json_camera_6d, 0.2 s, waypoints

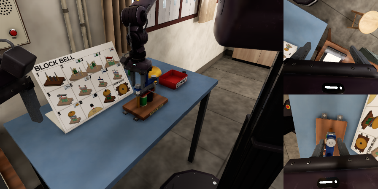R -17 -44 809, 0 83 55, -87 -27 41, 36. L -219 73 295, 0 83 56, -29 53 -79, 110. Base. Camera 1382, 0 -83 -56
{"right": {"position": [-0.017, -0.044, 0.809], "rotation": [-0.492, 0.483, -0.724, -0.870, -0.271, 0.411], "gripper": 0.036}, "left": {"position": [-0.219, 0.073, 0.295], "rotation": [0.956, 0.161, -0.247, -0.295, 0.532, -0.794], "gripper": 0.110}, "base": [0.000, 0.000, 0.000]}

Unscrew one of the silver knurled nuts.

{"right": {"position": [-0.017, -0.044, 0.809], "rotation": [-0.853, 0.291, -0.434, -0.523, -0.472, 0.710], "gripper": 0.036}, "left": {"position": [-0.219, 0.073, 0.295], "rotation": [0.956, 0.160, -0.247, -0.294, 0.531, -0.794], "gripper": 0.110}, "base": [0.000, 0.000, 0.000]}
